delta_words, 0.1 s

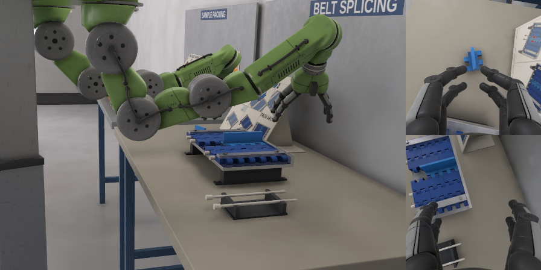R 280 217 1243, -1 87 50, 100 -1 4, 126, tips 18 -74 147, 18 74 147, -18 74 147, -18 -74 147. L 32 313 1721, -23 86 45, 89 0 45, 24, tips 18 20 146, 18 -19 146, -18 -20 147, -18 20 147. Base. Camera 427, 1 22 97, 100 -4 0

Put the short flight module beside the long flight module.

R right 0i500500500m500500500r500500500 L left 8 down 11 away 22 ccw 7 open 1t500500500i500499500m500500500r500501500 B500500500
